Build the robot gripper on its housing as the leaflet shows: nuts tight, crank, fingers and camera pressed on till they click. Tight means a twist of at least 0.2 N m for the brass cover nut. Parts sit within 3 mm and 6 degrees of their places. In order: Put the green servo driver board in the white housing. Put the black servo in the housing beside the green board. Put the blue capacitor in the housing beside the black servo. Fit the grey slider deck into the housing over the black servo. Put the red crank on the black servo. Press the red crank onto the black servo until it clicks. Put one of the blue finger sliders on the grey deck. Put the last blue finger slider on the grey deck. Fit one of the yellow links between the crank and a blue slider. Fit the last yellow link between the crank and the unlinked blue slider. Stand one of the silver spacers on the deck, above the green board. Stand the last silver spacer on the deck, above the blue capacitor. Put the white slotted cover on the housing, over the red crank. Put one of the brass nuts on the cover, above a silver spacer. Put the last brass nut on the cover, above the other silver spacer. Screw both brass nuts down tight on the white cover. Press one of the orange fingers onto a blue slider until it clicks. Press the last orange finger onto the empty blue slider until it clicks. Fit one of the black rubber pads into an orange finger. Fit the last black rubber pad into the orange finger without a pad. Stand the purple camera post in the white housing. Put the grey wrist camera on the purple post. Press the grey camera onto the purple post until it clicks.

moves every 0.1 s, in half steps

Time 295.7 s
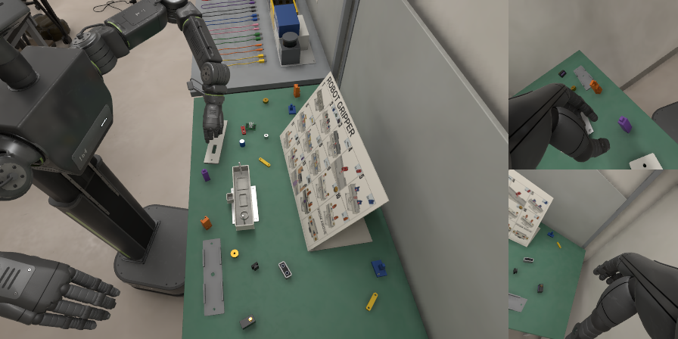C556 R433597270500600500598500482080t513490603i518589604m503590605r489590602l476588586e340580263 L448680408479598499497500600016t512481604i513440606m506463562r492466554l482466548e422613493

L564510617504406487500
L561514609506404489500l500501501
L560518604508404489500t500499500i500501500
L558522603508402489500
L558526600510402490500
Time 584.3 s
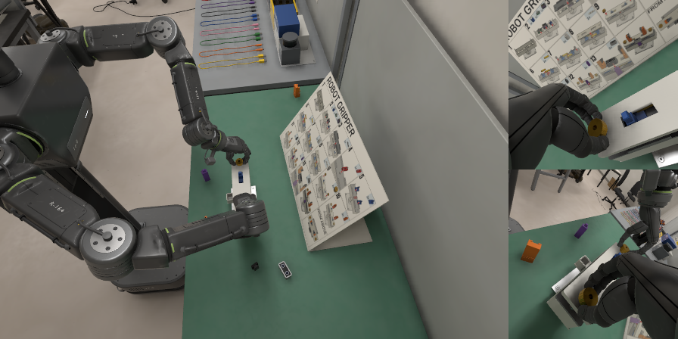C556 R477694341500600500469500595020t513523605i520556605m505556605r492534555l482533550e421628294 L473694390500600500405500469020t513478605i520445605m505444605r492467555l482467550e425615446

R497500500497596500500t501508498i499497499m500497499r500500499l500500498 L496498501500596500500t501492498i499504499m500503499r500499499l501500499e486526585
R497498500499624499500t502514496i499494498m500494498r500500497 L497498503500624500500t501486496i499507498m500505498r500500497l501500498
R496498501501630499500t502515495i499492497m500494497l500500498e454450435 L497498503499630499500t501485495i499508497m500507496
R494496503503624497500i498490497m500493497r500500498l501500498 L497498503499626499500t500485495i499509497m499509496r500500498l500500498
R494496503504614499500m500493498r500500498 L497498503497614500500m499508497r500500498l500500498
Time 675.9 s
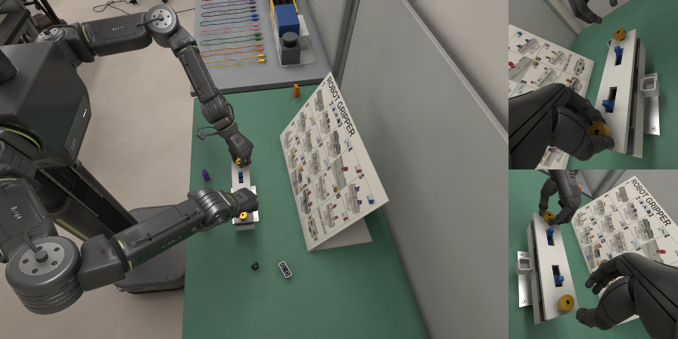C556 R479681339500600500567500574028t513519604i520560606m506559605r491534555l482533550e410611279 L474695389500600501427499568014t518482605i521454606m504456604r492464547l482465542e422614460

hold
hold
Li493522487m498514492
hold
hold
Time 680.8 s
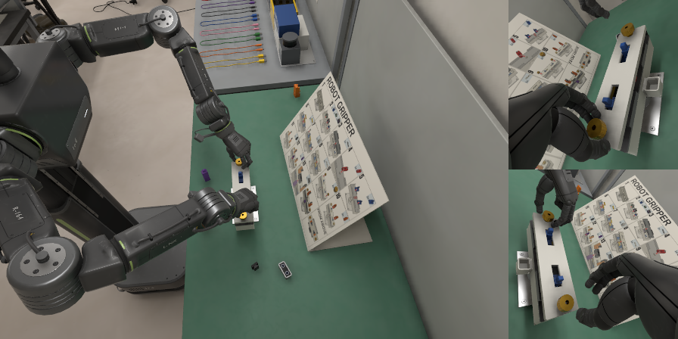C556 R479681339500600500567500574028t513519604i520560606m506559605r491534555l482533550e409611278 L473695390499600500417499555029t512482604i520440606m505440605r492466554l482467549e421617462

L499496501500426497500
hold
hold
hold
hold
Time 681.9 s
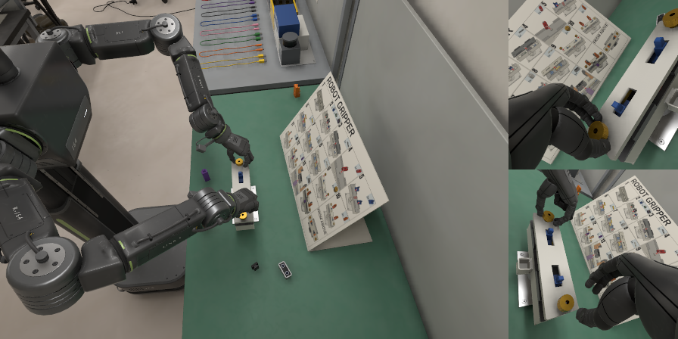C556 R479681339500600500567500574028t513519604i520560606m506559605r491534555l482533550e409611278 L474695390500600500403500526024t512482605i520445605m505445605r492466555l482467550e422621459

Lt500499500i500506500m500505500
Li500506500m500505500
Li500506500m500505500
Li500506500m500505500
Li500506500m500505500
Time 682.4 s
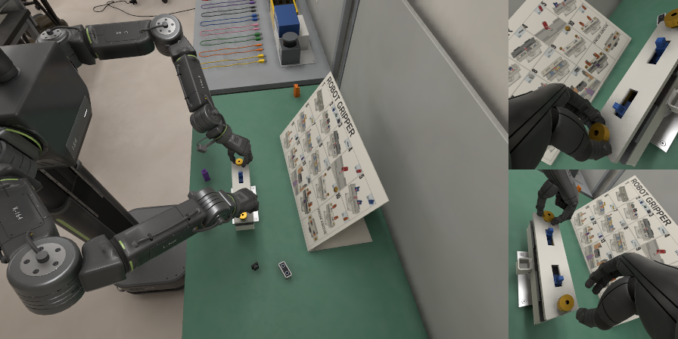C556 R479681339500600500567500574028t513519604i520560606m506559605r491534555l482533550e409611278 L475695390500600500403500526019t512485605i520454606m505453606r492466555l482467550e422621459

Lt501493499i500503499m500501499
Lt502475493i497510495m499508495r500500499l500500499
L499500501500502500500t505458482i495518490m498516489r500500497l500500498
L499498501500512500500t507449472i494524486m498521486l501500498
L501498501499526499500t507451473i494524486r500500498l501500498e499490507
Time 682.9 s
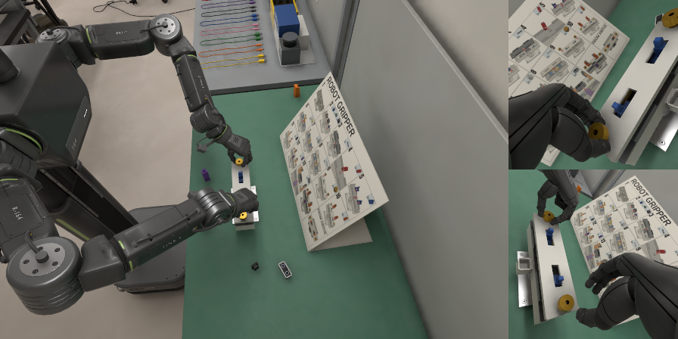C556 R479681339500600500567500574028t513519604i520560606m506559605r491534555l482533550e409611278 L475695390500600500404500528015t512482605i520455606m505454605r492466553l482467548e422621459

L500496500499538499500r500500498l501500498
L500496500499542499500r500500498l500500498
L500496500500532500500r500500498l500500498
L500498500500520500500
Lr500500498l500499498
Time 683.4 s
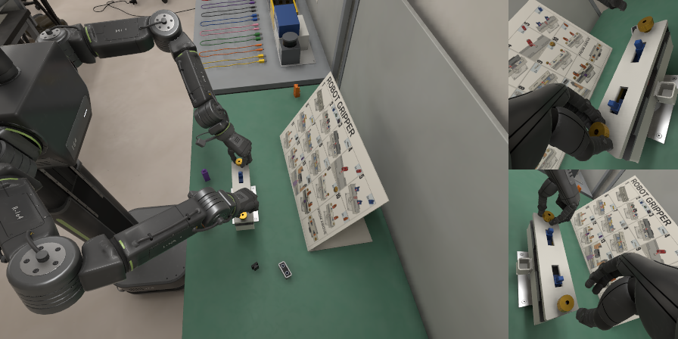C556 R479681340500600500567500574028t513519604i520560606m506559605r491534555l482533550e410611279 L475695389500600500411500546015t516482605i520455606m505455604r492466550l482467545e422618461

hold
hold
Lt502452473m499518488r499499499l500499499
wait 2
L501498501499508499500
L501498501500516500500t501452473r500499499
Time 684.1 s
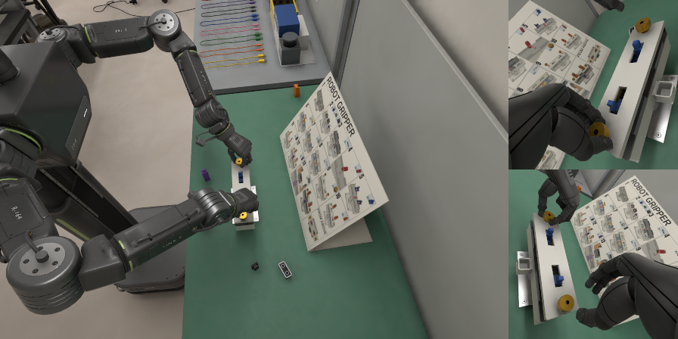C556 R479681339500600500567500574028t513519604i520560606m506559605r491534555l482533550e410611279 L474695389500600500413500549014t516482605i520455606m504456604r491465548l482465543e422618461

L501498501500522500500
L501498501500524500500
L501498501499520499500
hold
Lt498452473r500499500
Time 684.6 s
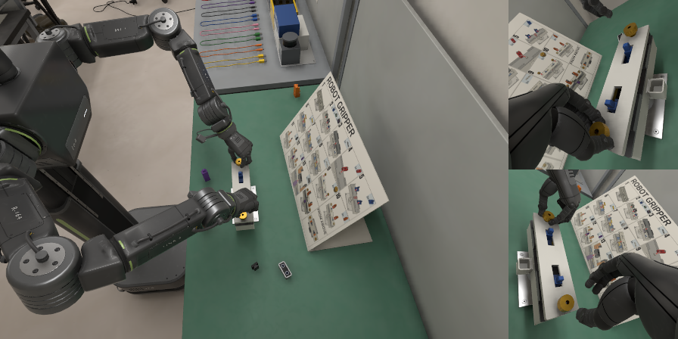C556 R479681339500600500567500574028t513519604i520560606m506559605r491534555l482533550e410611279 L474695389500600500419500559014t518482605i520454606m504456604r491465547l482465543e422617461

hold
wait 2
L501498501500504500500
L501498501500506500500t496452473m499517489
L501498501500510500500
L501498501499510499500
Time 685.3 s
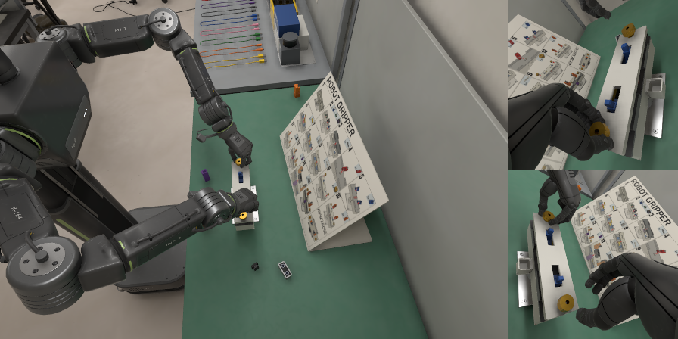C556 R479681339500600500567500574028t513519604i520560606m506559605r491534555l482533550e410611279 L474695389499600500421499561014t517482605i520454606m505456604r491464547l482465543e422617461

hold
Lt495452473m499516490
L503498503501504499500
hold
hold
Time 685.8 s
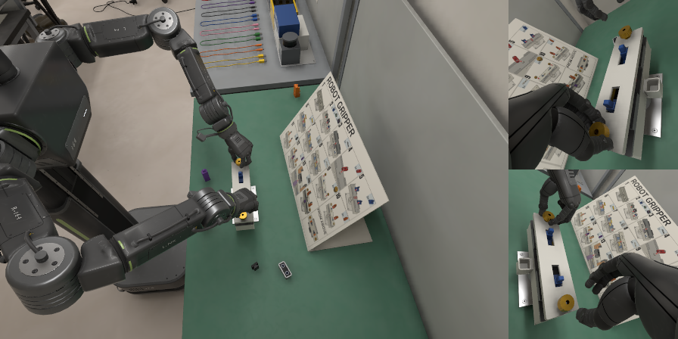C556 R479681339500600500567500574028t513519604i520560606m506559605r491534555l482533550e410611279 L474695389500600500423500563014t516482605i520454606m504456604r491464547l482465543e422617461

L503498503
hold
hold
L503498503499506499500t496452473i493523487m499517489
L503498503499512499500
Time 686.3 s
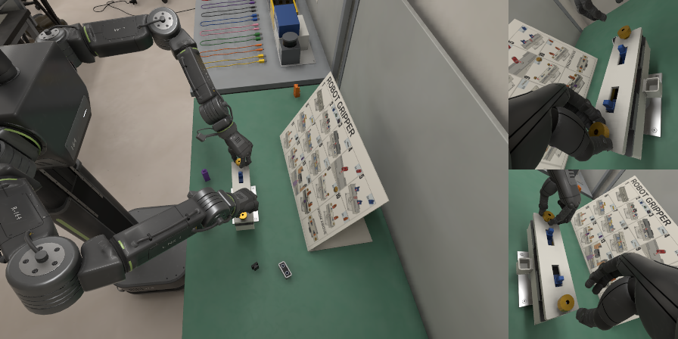C556 R479681339500600500567500574028t513519604i520560606m506559605r491534555l482533550e410611279 L474695389500600500423499564014t516482605i521455606m504456605r491464547l482465543e422617461

L501498501500518500500e504488493
L503498500500520500500
hold
hold
L501498501499506499500
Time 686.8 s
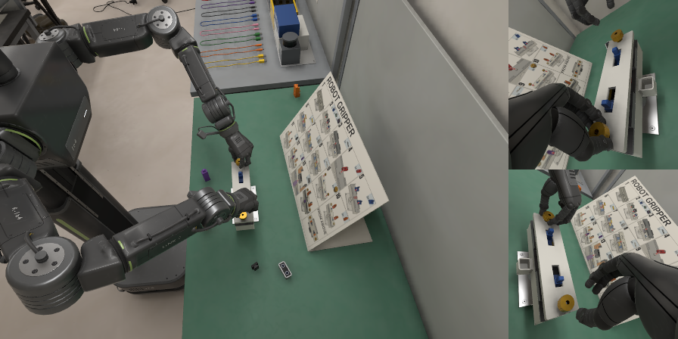C556 R479681340500600500567500574028t513519604i520560606m506559605r491534555l482533550e410611279 L474695389499600500429499570014t516482605i521455606m505456605r491464547l482465543e422615461

Li493522487m498516490
hold
hold
L499500501500500500500
hold
hold
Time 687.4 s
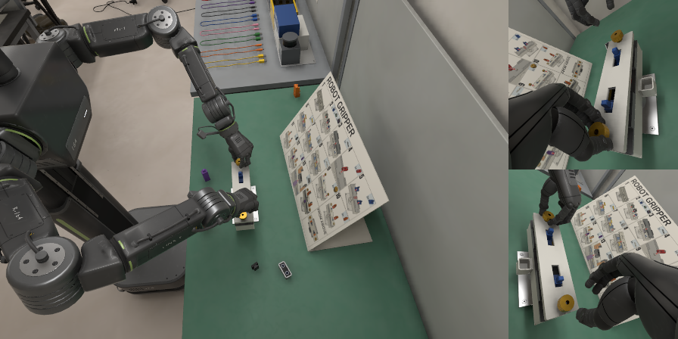C556 R479681339500600500567500574028t513519604i520560606m506559605r491534555l482533550e410611279 L474695389499600500429500570015t516482605i520455606m506455605r491464547l482465543e422615461

hold
L500498500501488499500t498455479i495520490m498514492
L501498501501474499500t495480495i498509497m499506497
L501498501501468499500t500501500i500499500m499500500
L500498500499468499500m500499500
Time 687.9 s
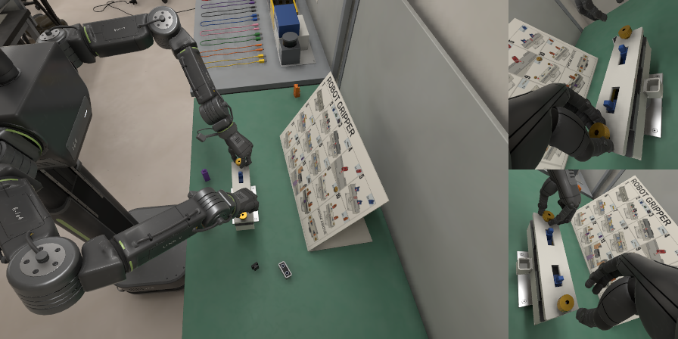C556 R479681339500600500567500574028t513519604i520560606m506559605r491534555l482533550e409611278 L474695389499600500423499563017t516484605i521454606m505454605r491464547l482465543e422616461

L500498500499478499500t500501500i500498500m501498500
Lt500500499i500498500m501497500
L494498503t500501499i500495500m500495500
L490498504t498502499i500488499m500488500r500500503l500501503
L487498507t497500500r500502505
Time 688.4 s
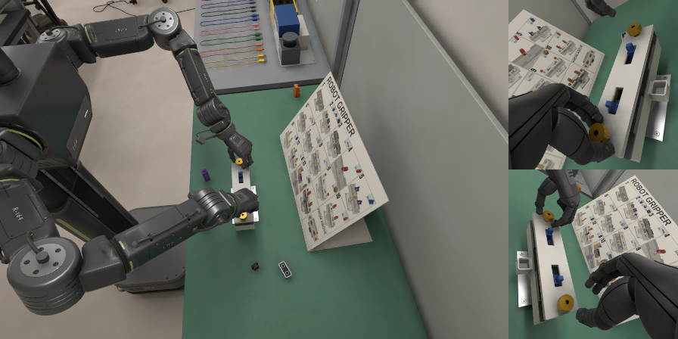C556 R479681339500600500567500574028t513519604i520560606m506559605r491534555l482533550e409611278 L474695389500600500417500556030t515488604i521445605m506445605r492464549l482466545e422617461

L486496509t497497500i499493500r500501503l501502503
L487488507t499495500r500502503l500501503
L492478506t500494500r500501503l500500503
L494460503t500496500e497470506
L494446503m499500500r500500502e499458501
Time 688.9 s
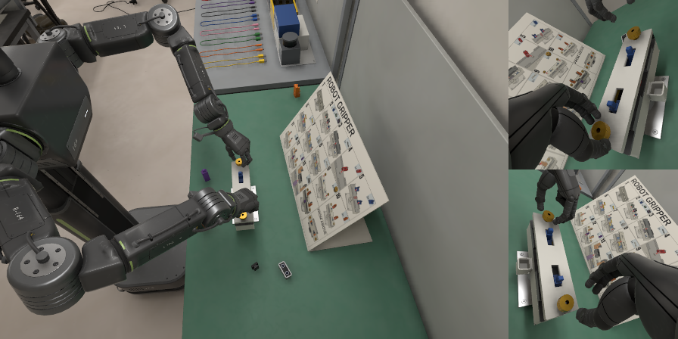C556 R479681339500600500567500574028t513519604i520560606m506559605r491534555l482533550e409611278 L473691390500600500417500556029t513482604i520440605m506441605r492466554l482467549e421615463

L496438501l501500501e497454503
L497438503r500500501
L501450510
L507466518
L506482517
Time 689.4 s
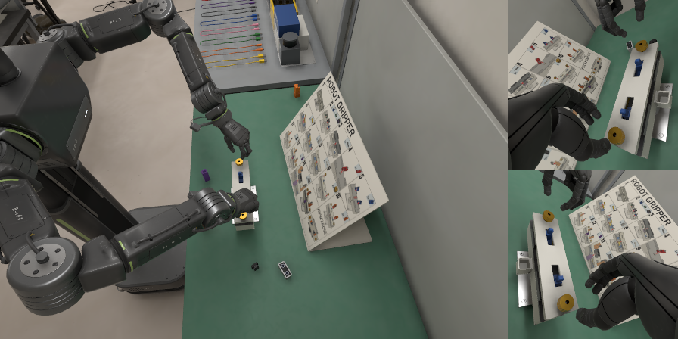C556 R479681339500600500567500574028t513519604i520560606m506559605r491534555l482533550e409611278 L473682391500600500417500556028t513481604i520440605m505441605r492466555l482467550e420608465

L504490513
hold
hold
L499498501
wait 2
Rt500497501i499504501m499497499
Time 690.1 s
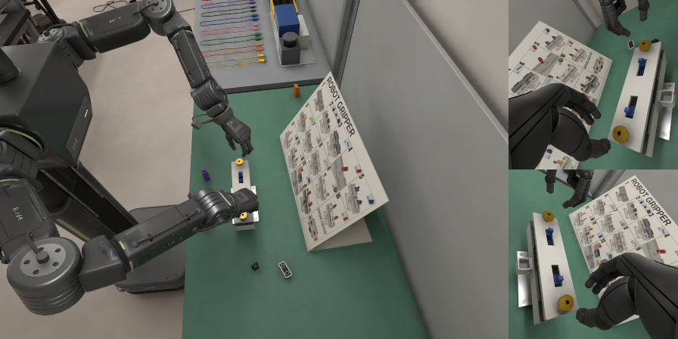C556 R479681339500600500567500574028t513519605i520560606m505559605r491534555l482533550e409611278 L474681392500600500417500556028t513481604i520440605m505441605r492466555l482467550e420607465

Rt500488502i498514502m499486489
Rt500478501i495523500m499478473
Rt500476498i494523497m500482465
Rt500483497m501492474
Rt500491498i497506498m501500486
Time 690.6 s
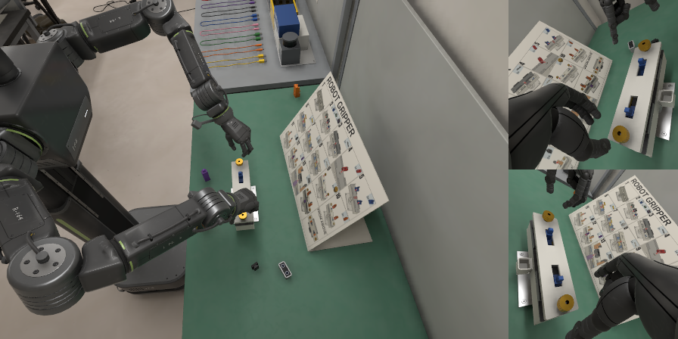C556 R479681339500600500567500574057t513492604i514588604m505536567r491534555l482533550e409611278 L474681392500600500417500556028t513481604i520440605m505441605r492466555l482467550e420607465

Ri499502499m500500494
Rm500500497
R494498503t500503501i500497501 L496498504
R475494506t500508501i500493501 L494488517
R448492510t500511501i500489500 L494478534
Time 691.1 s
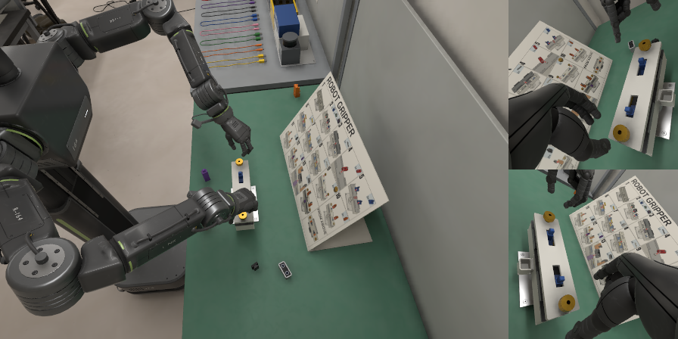C556 R478681340500600500567500574050t513496605i513581606m505536563r491534555l482533550e409611278 L474681393500600500417500556028t513481604i520440605m505441605r492466555l482467550e420607466

R410496515499498499500t500512500i500491499 L492468562
R377508519499496499500t500511500i500494499 L486464588
R357536522500494500500t500511500i500493500 L485466612e452474582
R356566523500492500500t500507500i500493500 L485472623e445480587
R378594520t500511499i500488499m500500498 L486482622e445482578
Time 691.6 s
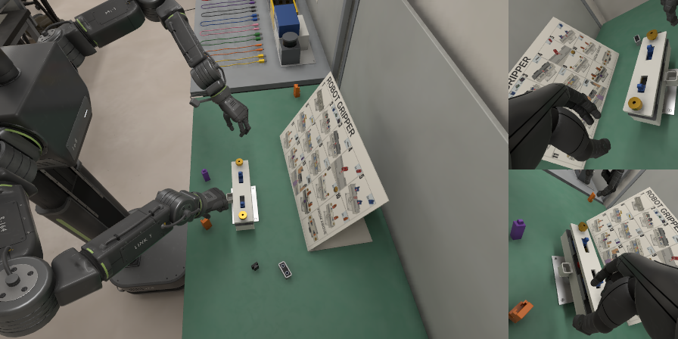C556 R456686343501600499565500576028t513511605i513567606m505536563r491534555l482533550e400612271 L472675410500600500417501556028t513481604i520440605m505441605r492466555l482467550e413603479

R411608516501494501500t500499500i499500500m500500499 L486492613
R445600510t500502500i500498500 L489500591
R469580506t501512498i502486497 L492506568
R483550503t502529492i504469491m500500498r500500498l501501498 L493504541
Rt500502500i500499500m500500501r500500501l501500500
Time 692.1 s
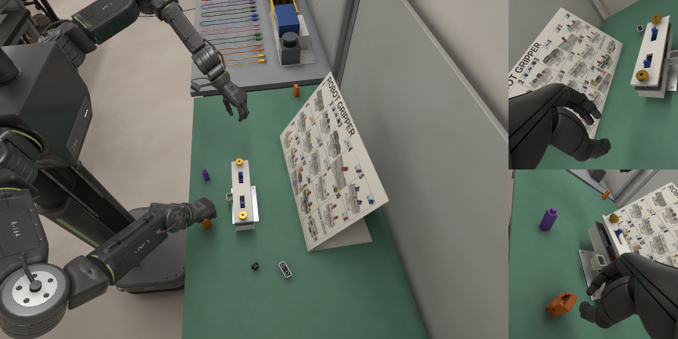C556 R447702344500600500563500577000t514531601i516544601m505536561r492534554l482533549e399620270 L471675425500600499417500556028t513481604i520440605m505441605r492466555l482467550e405602489

Rt499489502i498514503
Ri497518504
R499500501
hold
hold
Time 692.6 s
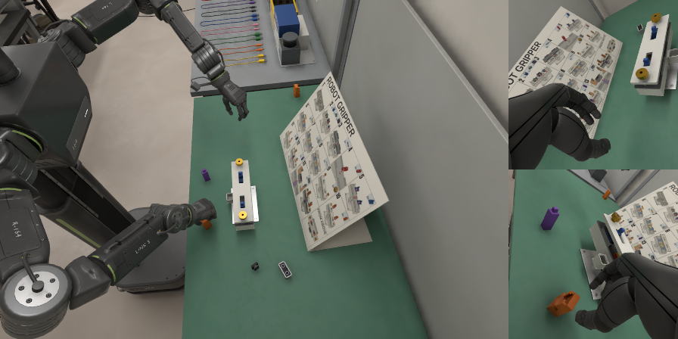C556 R446703344500600500563500578021t513516604i513563605m505536563r492534556l482533550e400621271 L471675426500600500417500556028t513481604i520440605m505441605r492466555l482467550e404602490

R493502504500506500500
R490508507500512500500
R486516509500516500500
R487524507499516499500
R490536507499512499500
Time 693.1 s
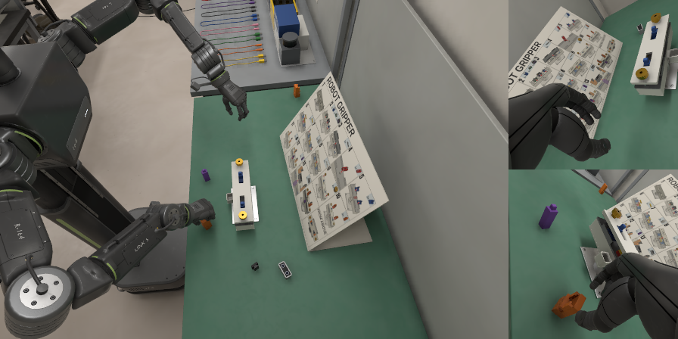C556 R445706345500600500569500573021t512516604i513563605m505536563r492534556l482533550e399624271 L471675426500600500417500556028t513481604i520440605m505441605r492466555l482467550e404602490

R493546504
R496546501500504500500e511522511
R497536500
R497522500
hold
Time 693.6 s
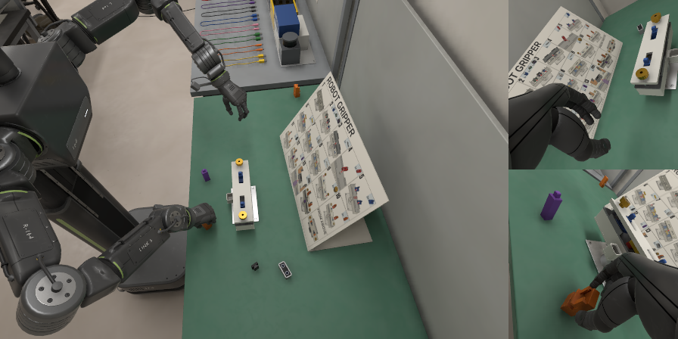C556 R445713346500600500570500571021t512516604i513563605m505536563r492534556l482533550e400628272 L471675426500600500417500556028t513481604i520440605m505441605r492466555l482467550e404602490

hold
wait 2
Rt500503500i500497500
Rt500505500i500495500
Rt500505500i500495500
Rt500504500i500495500
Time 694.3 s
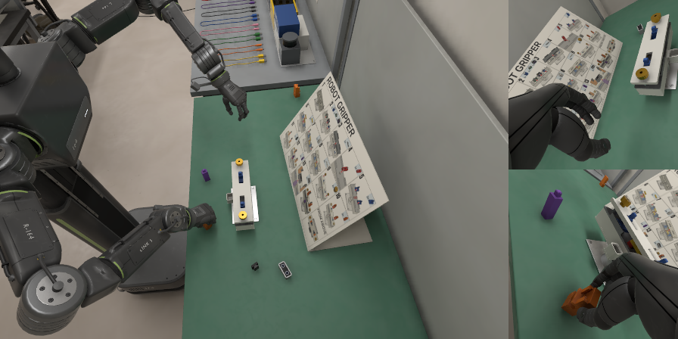C556 R445713346500600500570500571014t513520604i513558605m505536563r492534556l482533550e401629272 L471675426500600500417500556028t513481604i520440605m505441605r492466555l482467550e404602490

Rt500504500i500495500
Rt500504500i500495500
Rt500499500i500499500
Rt500504499i500495498m500500499r500500499
Rt501509498i502490497m500500497r500500497l500500498
Rt501511497i502490497
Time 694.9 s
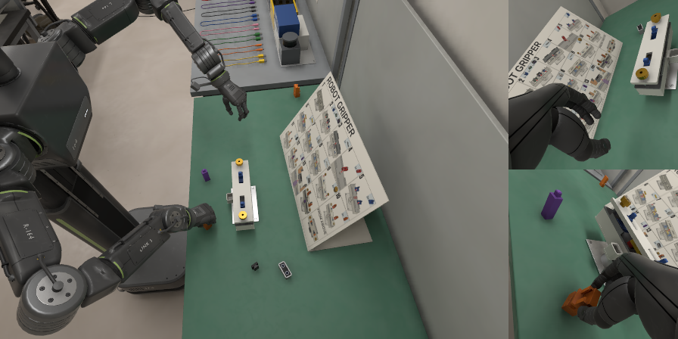C556 R445713346500600500570500571011t513522604i513555605m505536561r492534555l482533549e401629272 L471675426500600500417500556028t513481604i520440605m505441605r492466555l482467550e404602490

Rt501511497m500500497l501500498
Rm500500497r500500498l501500498
Rr500500498
Rm500500497r500500498l500500498
hold
Rm500500497r500500498l500500498
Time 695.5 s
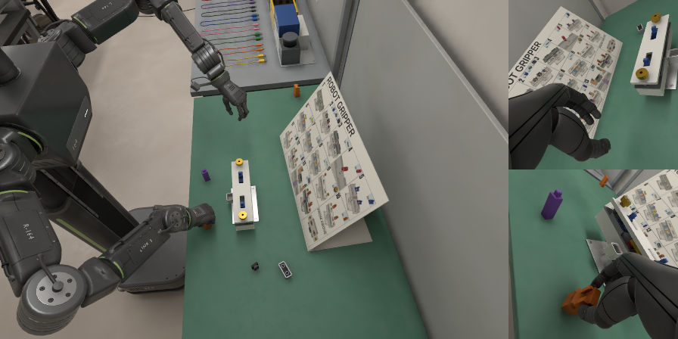C556 R445713346500600500570500571010t513523604i514555605m505536556r492534551l482533545e400629272 L471675426500600500417500556028t513481604i520440605m505441605r492466555l482467550e404602490

hold
R499496501
R499476501500502500500m500501499r500501498l500501499
R501450501500508500500
R513412504500522500500
R527380507500538500500
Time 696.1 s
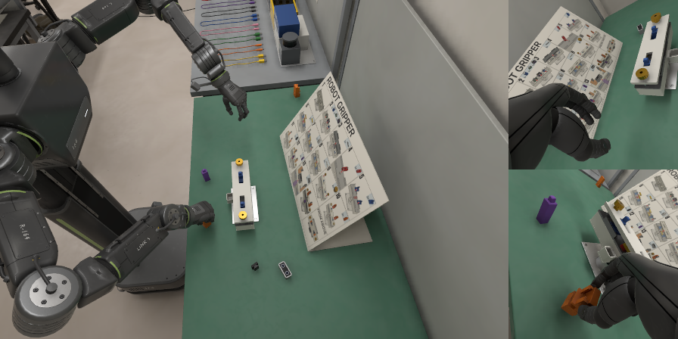C556 R445708346500600500573500568010t513523604i514555605m505537553r492535548l482534544e399627271 L471675426500600500417500556028t513481604i520440605m505441605r492466555l482467550e404602490

R547360510500556500500
R567354512499570499500e528456514
R593362517499576499500e555456538
R613378519499578499500e574456556
R625408522500568497500e580464568
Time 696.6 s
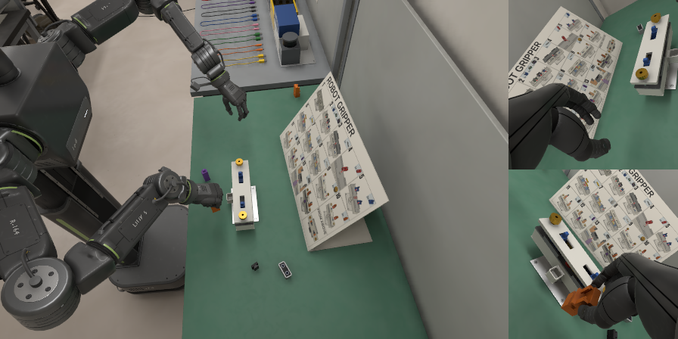C556 R458683348500600499594500533010t513523604i514555605m505537553r492535548l482534544e405619274 L471675426500600500417500556028t513481604i520440605m505441605r492466555l482467550e404603490

R620442523501554499500
R595482518500534497500
R564510512
R533522507499508499500
R514520503
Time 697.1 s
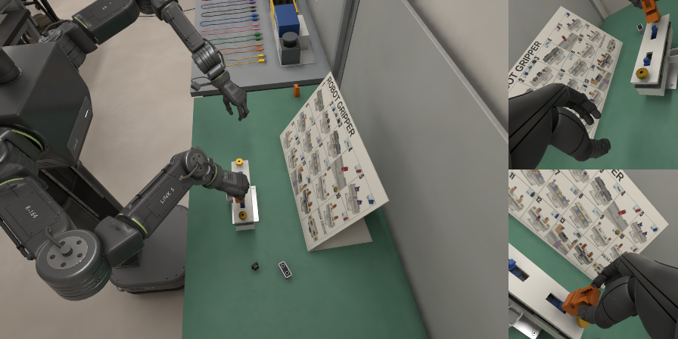C556 R475677351500600500600500510010t513523604i514555605m505537553r492535548l482534544e415617284 L471675426500600500417500556028t513481604i520440605m505441605r492466555l482467550e404603490

R503514500
hold
hold
hold
Rt502510498m500501499r500501499l500501499
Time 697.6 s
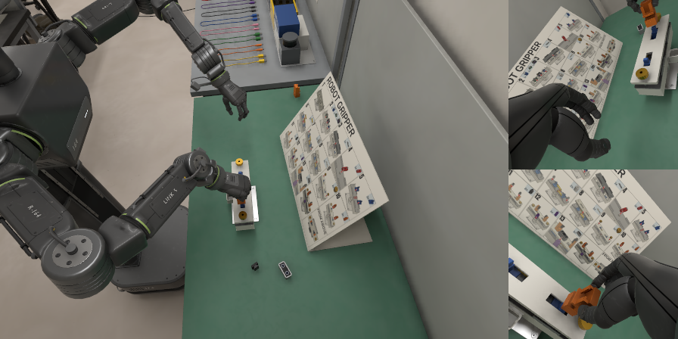C556 R476680351500600499600500509010t513523604i514555605m505537553r492535548l482534544e415618285 L471675426500600500417500556028t513481604i520440605m505441605r492466555l482467550e404603490

hold
hold
R499500499501502499500
R499504499500504500500
R499508499500506500500
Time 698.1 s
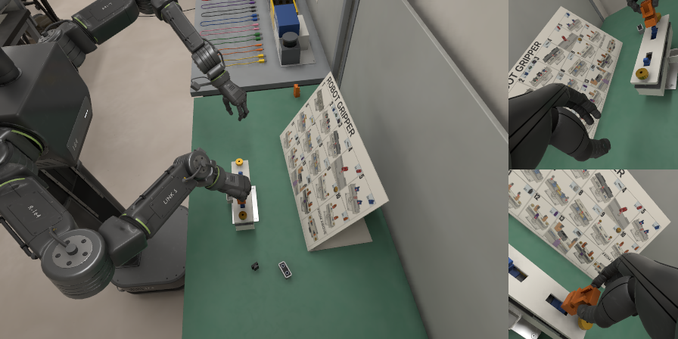C556 R476680351500600500600500509011t514523604i514555605m505538552r492536547l482535543e415618285 L471675426500600500417500556028t513481604i520440605m505441605r492466555l482467550e404603490

R499510499
hold
hold
hold
hold
hold
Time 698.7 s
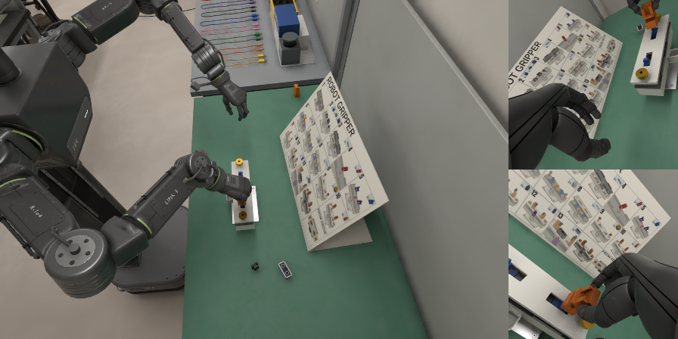C556 R476681351500600499600500506011t514523604i514555605m505538552r492536547l482535543e416619285 L471675426500600500417500556028t513481604i520440605m505441605r492466555l482467550e404603490

hold
R497502500500496500500
R497506500500494500500
R496510499
R496510499
hold
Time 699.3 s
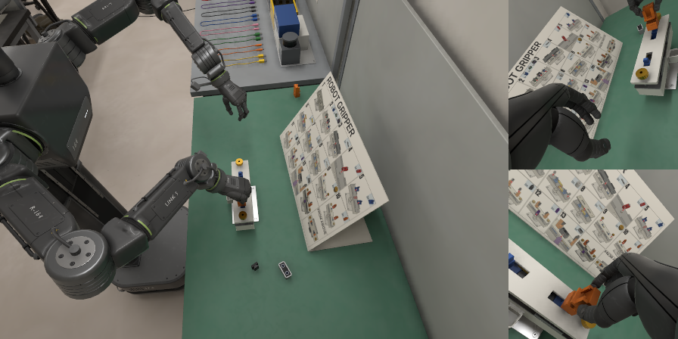C556 R476683351500600499600500509011t514523604i514555605m505538552r492536547l482535543e415620285 L471675426500600500417500556028t513481604i520440605m505441605r492466555l482467550e404603490

R499504499
hold
hold
hold
R497502500
R497508500
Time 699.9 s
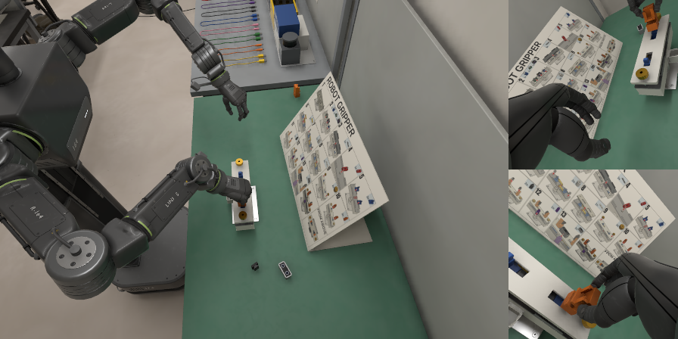C556 R476683350500600500600500509011t514523604i514555605m505538552r492536547l482535543e415620285 L471675426500600500417500556028t513481604i520440605m505441605r492466555l482467550e404603490

R497510500
R499510501
hold
hold
hold
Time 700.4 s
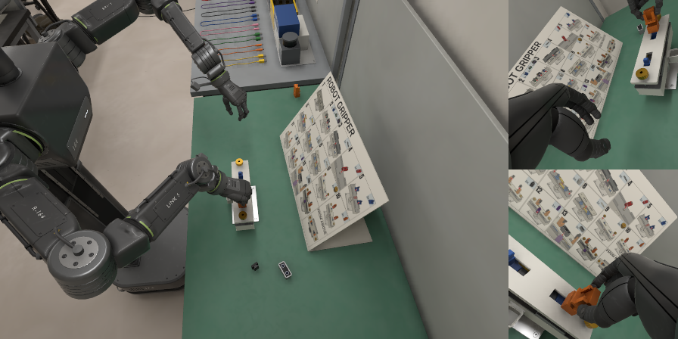C556 R476685350500600499600500509011t514523604i514555605m505538552r492536547l482535543e416621285 L471675426500600500417500556028t513481604i520440605m505441605r492466555l482467550e404603490

R497500500
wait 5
R496500499
hold
hold
hold
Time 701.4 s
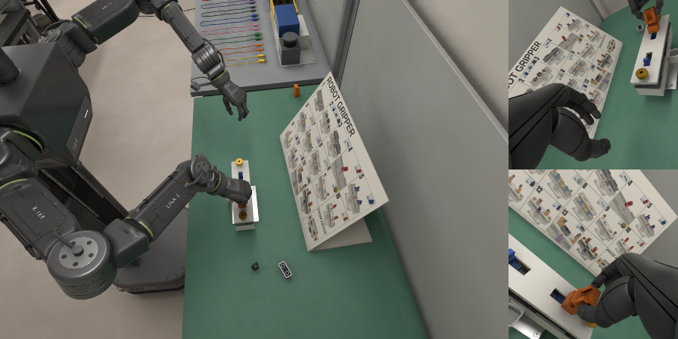C556 R476685350500600499600500509011t514523604i514555605m505538552r492536547l482535543e415621285 L471675426500600500417500556028t513481604i520440605m505441605r492466555l482467550e404603490

hold
Rt501520493i502480493m500499501r499500501l500500501
Rt503533484i505468484m500499502
R499500499t505540477i509462477m500500501
R499502499i509462476r500501499
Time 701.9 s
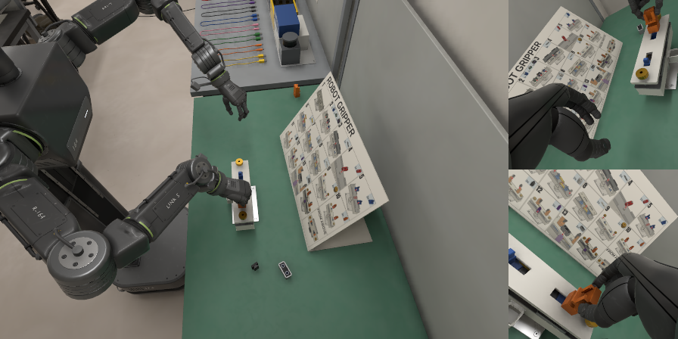C556 R476685350500600499600500509008t514525604i513555605m505537554r491536548l482535543e415621285 L471675426500600500417500556028t513481604i520440605m505441605r492466555l482467550e404603490

R499504499t505539477i509461475m500500499
R499508501t504538478i509460475m500500499l500500499
R499512501
R499514501
R499516499
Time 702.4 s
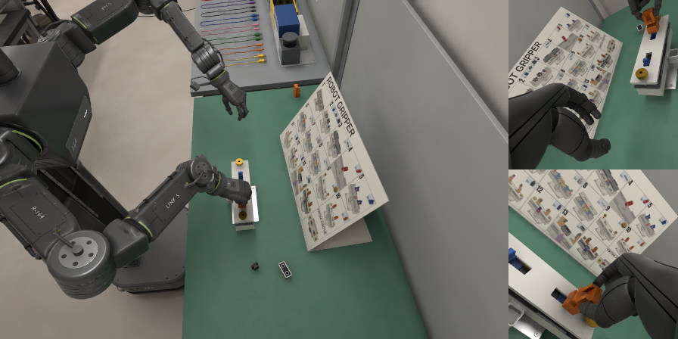C556 R476686350500600500600500509008t513527603i512556605m505538553r491536547l481535543e415621285 L470675426500600500417500556028t513481604i520440605m505441605r492466555l482467550e404603490

R499518499
R499516499500500500500
hold
R501510499
R501504499
R501500499
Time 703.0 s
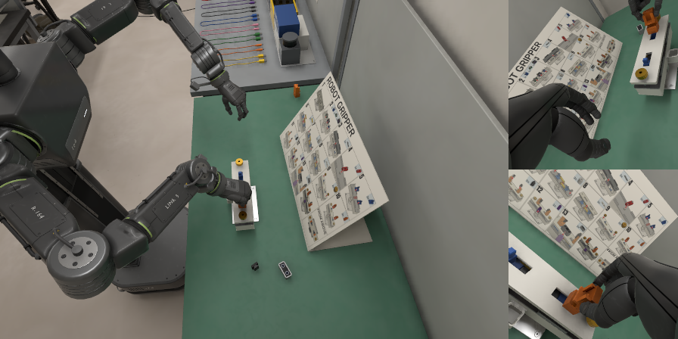C556 R476686350501600500600499509007t513527603i512556605m505538553r491536547l481535543e415622285 L470675426500600500417500556028t513481604i520440605m505441605r492466555l482467550e404603490

R501496499
Rt505536479i509458474
R499498499
hold
hold
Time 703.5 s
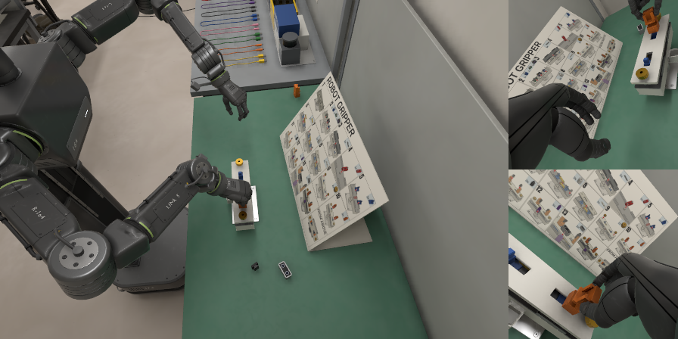C556 R476686350500600500600500509008t513527603i513556605m505538553r491536547l481535543e415621285 L471675426500600500417500556028t513481604i520440605m505441605r492466555l482467550e404603490

hold
Rt502520492i504476491
Rt500499500i500499500
Ri499501500
Rt500500499i499502500
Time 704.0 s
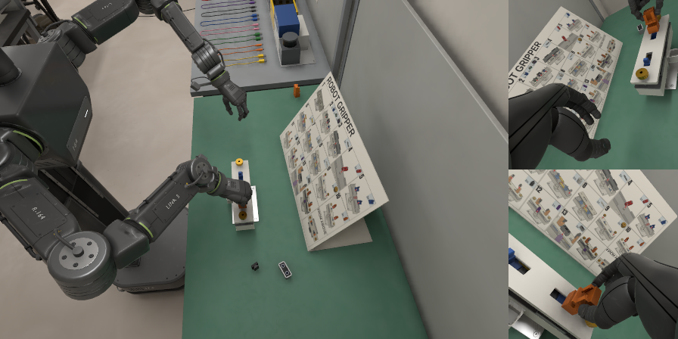C556 R476686350500600500600500509011t513524604i513557605m505538553r491536547l481535543e415621285 L471675426500600500417500556028t513481604i520440605m505441605r492466555l482467550e404603490

Rt500500499i500502500
R499498501t500499500i500503500
R499492501t500493501i500505500m500499504r500498502l500499503
R497484500t500492501i500503500m500500505r500499502
R497474500t500495501i500501500m500500505r500498505l501499505
